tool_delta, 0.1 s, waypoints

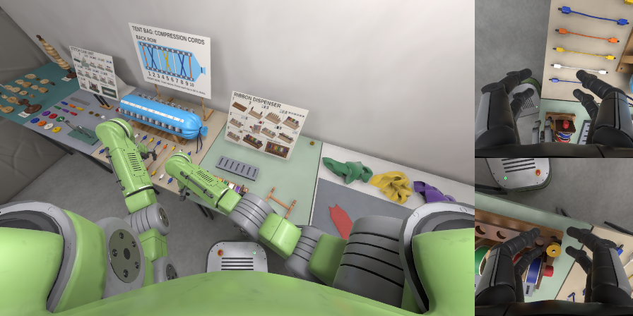R -208 740 282, -1 100 0, -99 -1 10, 40, tips 18 -28 147, 18 28 147, -18 28 147, -18 -29 147. L -419 629 364, -13 99 10, 28 -6 96, 69, tips 18 43 147, 18 -43 147, -18 -43 147, -18 43 147. Base. Head 0 57. Camera 806, 0 84 54, 100 0 0

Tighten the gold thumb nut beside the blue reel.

R499499501500500478499t500500500i500500500m500500500r500500500 L500500499500499500501t500500500i500500500m500500500r500500500 E499500
